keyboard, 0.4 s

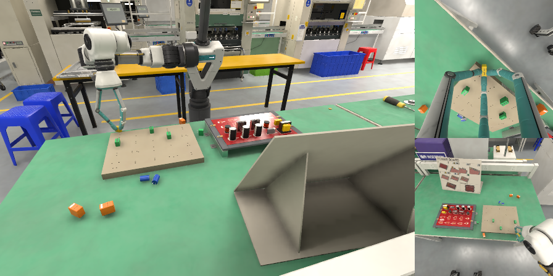R -334 377 691, 5 99 -16, 89 3 45, 8, tips 0 -10 201, 7 9 199, -9 5 199. Base. Camera 398, 0 53 85, 100 0 0

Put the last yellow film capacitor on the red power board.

> a1 f1 w2 k2 x2
